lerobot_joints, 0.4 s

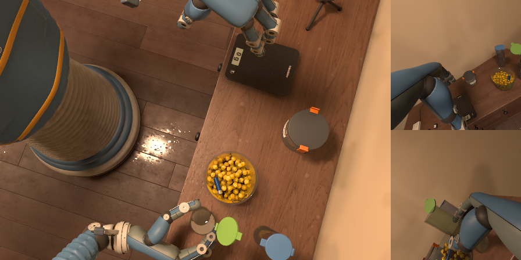R joints 83 44 38 101 -56 70 59, 734 -230 128, 57 82 1, 82 -57 0, 54, tips 27 32 198, 37 111 200, 7 112 199, -22 114 194. L joints 166 -8 4 118 10 -10 -2, 643 193 397, 0 0 -100, -100 0 0, 154, tips 26 17 196, 37 -167 198, 7 -168 200, -22 -169 194. Torso joints 319. Camera 700 -148 1159, -6 15 -99, 95 31 -1
{"right_j1.pos": 82.9, "right_j2.pos": 44.3, "right_j3.pos": 38.0, "right_j4.pos": 100.8, "right_j5.pos": -55.7, "right_j6.pos": 69.8, "right_j7.pos": 59.3, "right_grip.pos": 35, "right_thumb_x.pos": 26.7, "right_thumb_y.pos": 32.3, "right_thumb_z.pos": 198.2, "right_index_x.pos": 37.2, "right_index_y.pos": 111.5, "right_index_z.pos": 200.0, "right_middle_x.pos": 7.3, "right_middle_y.pos": 112.0, "right_middle_z.pos": 199.2, "right_ring_x.pos": -21.6, "right_ring_y.pos": 113.9, "right_ring_z.pos": 193.5, "left_j1.pos": 165.5, "left_j2.pos": -8.0, "left_j3.pos": 3.9, "left_j4.pos": 117.8, "left_j5.pos": 10.4, "left_j6.pos": -10.2, "left_j7.pos": -1.6, "left_grip.pos": 100, "left_thumb_x.pos": 26.4, "left_thumb_y.pos": 17.3, "left_thumb_z.pos": 196.4, "left_index_x.pos": 37.1, "left_index_y.pos": -167.1, "left_index_z.pos": 198.5, "left_middle_x.pos": 7.1, "left_middle_y.pos": -167.7, "left_middle_z.pos": 199.6, "left_ring_x.pos": -22.1, "left_ring_y.pos": -168.5, "left_ring_z.pos": 193.7, "t1.pos": 319.3}

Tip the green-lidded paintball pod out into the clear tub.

{"right_j1.pos": 81.9, "right_j2.pos": 43.7, "right_j3.pos": 38.1, "right_j4.pos": 99.9, "right_j5.pos": -55.7, "right_j6.pos": 69.9, "right_j7.pos": 60.1, "right_grip.pos": 25, "right_thumb_x.pos": 27.8, "right_thumb_y.pos": 58.3, "right_thumb_z.pos": 193.2, "right_index_x.pos": 36.9, "right_index_y.pos": 95.6, "right_index_z.pos": 196.7, "right_middle_x.pos": 7.4, "right_middle_y.pos": 105.2, "right_middle_z.pos": 197.2, "right_ring_x.pos": -21.8, "right_ring_y.pos": 110.8, "right_ring_z.pos": 193.0, "left_j1.pos": 165.5, "left_j2.pos": -7.9, "left_j3.pos": 3.9, "left_j4.pos": 117.8, "left_j5.pos": 10.4, "left_j6.pos": -10.2, "left_j7.pos": -1.6, "left_grip.pos": 100, "left_thumb_x.pos": 26.4, "left_thumb_y.pos": 17.3, "left_thumb_z.pos": 196.4, "left_index_x.pos": 37.1, "left_index_y.pos": -167.1, "left_index_z.pos": 198.5, "left_middle_x.pos": 7.1, "left_middle_y.pos": -167.7, "left_middle_z.pos": 199.6, "left_ring_x.pos": -22.1, "left_ring_y.pos": -168.5, "left_ring_z.pos": 193.7, "t1.pos": 319.3}
